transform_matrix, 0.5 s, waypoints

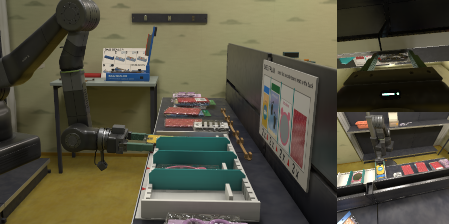R 129 -586 15, 38 -92 -5, 93 38 0, 88. Base. Camera -819 -1061 342, 89 39 -22, 40 -92 0
matrix: -0.017 0.926 0.377 0.129 0.047 0.378 -0.925 -0.586 -0.999 0.002 -0.050 0.015; gripper: 0.088
base: 0.000 0.000 0.000

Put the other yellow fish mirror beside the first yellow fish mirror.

matrix: -0.017 0.926 0.377 0.130 0.046 0.378 -0.925 -0.586 -0.999 0.002 -0.049 0.008; gripper: 0.082
